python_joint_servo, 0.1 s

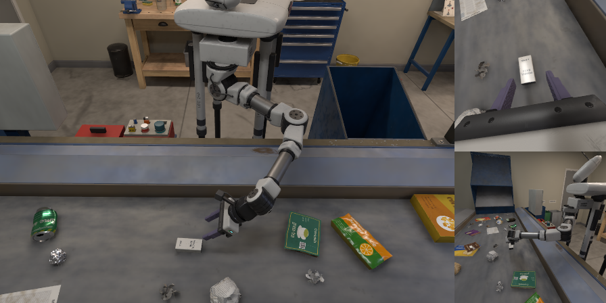R joints -69 87 97 84 47 65 -105, 789 105 935, 15 -71 -69, -98 -21 1, 60. Torso joints 679. Base. Camera 1294 300 1756, -72 -19 -67, -26 96 1
arm.servo_j([-1.202, 1.522, 1.698, 1.463, 0.820, 1.140, -1.825])
arm.gripper.move(0.060)
torso.move(0.679)
base.move(0.000, 0.000, 0.000)

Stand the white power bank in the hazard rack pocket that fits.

arm.servo_j([-1.177, 1.499, 1.710, 1.411, 0.829, 1.141, -1.794])
